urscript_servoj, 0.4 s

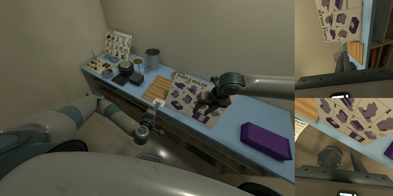R joints 94 51 -107 132 77 -77 82, 465 -238 239, 7 0 -100, 0 -100 0, 56. L joints 49 24 -108 135 -31 -104 1, 485 20 203, 92 -19 -34, -34 7 -94, 0. Torso joints 871. Base. Head 12 54. Camera 127 14 767, 57 12 -81, 21 -98 0
servoj([1.6342, 0.8988, -1.8748, 2.3097, 1.3510, -1.3492, 1.4394]) # right
rq_move(143) # right
servoj([0.8556, 0.4172, -1.8889, 2.3499, -0.5414, -1.8147, 0.0105]) # left
rq_move(255) # left
set_torso([0.871])
set_base([0.000, 0.000, 0.0000])
set_head([0.2088, 0.9413])

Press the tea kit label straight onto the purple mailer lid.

servoj([1.6340, 0.9064, -1.8755, 2.3128, 1.3491, -1.3471, 1.4354]) # right
servoj([0.8549, 0.4108, -1.8886, 2.3493, -0.5415, -1.8210, 0.0061]) # left
set_base([-0.003, -0.016, -0.0039])
set_head([0.2063, 0.9401])
